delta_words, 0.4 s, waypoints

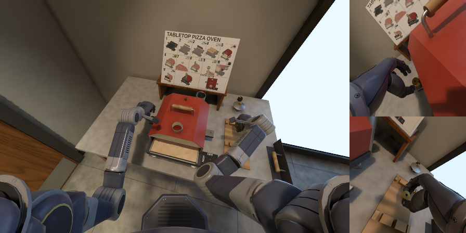R 365 656 403, 1 100 1, 26 -1 97, 19, tips 15 29 124, 24 64 126, 6 62 125, -10 43 56, -22 42 51. L -139 612 464, 1 98 21, -25 21 -95, 36, tips 15 -21 124, 24 -73 126, 6 -72 126, -10 -40 66, -21 -39 59. Base. Head 0 53. Camera 762, 0 80 59, 100 0 0

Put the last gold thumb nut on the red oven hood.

R left 110 up 39 near 19 tipaway 0 close 15t504530488i497482493m500487494r500501500l500500500 L right 0t500500500i500499500m500500500l500500500 B500500500 E500500
